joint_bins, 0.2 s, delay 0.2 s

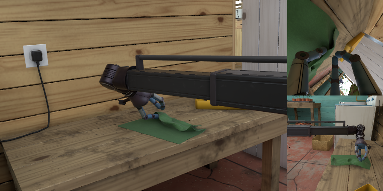R joints -60 268 268 -53 -98 96, 683 722 473, 61 -51 -60, 46 -39 80, 19, tips 0 -34 147, 8 4 146, -9 5 147. Torso joints 141. Camera -368 528 762, 95 23 -22, 22 -97 -6

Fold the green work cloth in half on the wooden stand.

128 128 128 128 128 128 35 128 128 128 128 128 128 128 128 128 128
